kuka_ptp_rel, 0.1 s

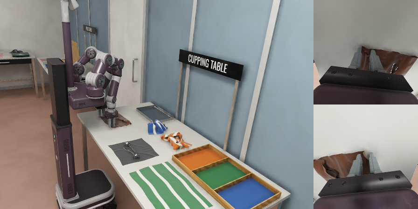R joints -31 38 58 107 0 -24 -59, 212 -96 23, 0 0 -100, -100 0 0, 23. L joints -24 39 59 108 0 -26 -65, 210 123 22, 0 0 -100, 100 2 0, 27. Torso joints 813. Base. Camera -451 -1715 885, 52 77 -36, 84 -54 6

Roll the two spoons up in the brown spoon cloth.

R: PTP_REL {A1 0.11, A2 0.71, A3 0.03, A4 -0.70, A5 0.00, A6 -0.03, A7 -0.10}
L: PTP_REL {A1 -0.07, A2 0.67, A3 0.05, A4 -0.71, A5 0.00, A6 -0.01, A7 0.07}
L: GRIP(22.2)
